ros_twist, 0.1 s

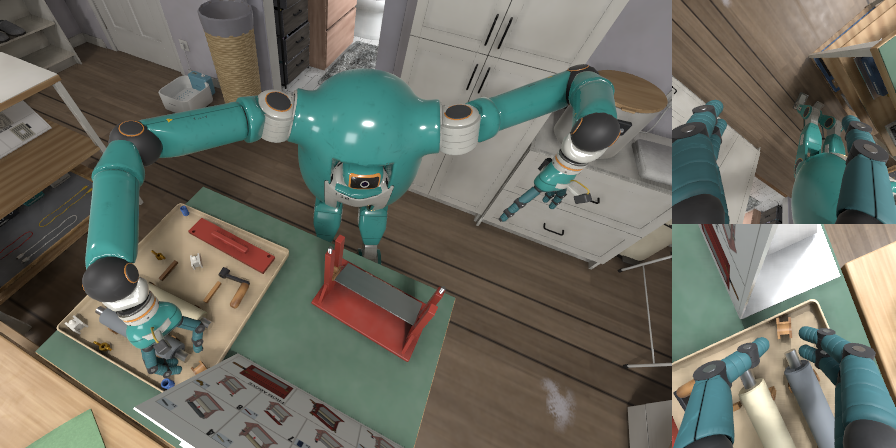R 622 -344 88, 25 27 -93, 73 -68 0, 32, tips 0 -25 145, 12 24 146, -12 24 146. L 240 420 182, 0 0 -100, 42 -91 0, 126, tips 0 75 145, 12 -74 147, -12 -74 147. Base. Camera 767 -62 782, -59 0 -81, -6 100 5

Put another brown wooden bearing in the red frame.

right_twist: {linear: {x: 0.000, y: 0.012, z: -0.023}, angular: {x: 0.00, y: 0.00, z: 0.00}}
right_gripper: {position: 0.033}
right_thumb: {thumb_x: 0.000, thumb_y: 0.000, thumb_z: 0.000}
right_index: {index_x: 0.000, index_y: 0.000, index_z: 0.000}
right_middle: {middle_x: 0.000, middle_y: 0.000, middle_z: 0.000}
left_twist: {linear: {x: 0.000, y: 0.000, z: 0.000}, angular: {x: 0.00, y: 0.00, z: 0.00}}
left_gripper: {position: 0.126}
left_thumb: {thumb_x: 0.000, thumb_y: 0.000, thumb_z: 0.000}
left_index: {index_x: 0.000, index_y: 0.000, index_z: 0.000}
left_middle: {middle_x: 0.000, middle_y: 0.000, middle_z: 0.000}
cmd_vel: {linear: {x: 0.000, y: 0.000}, angular: {z: 0.00}}
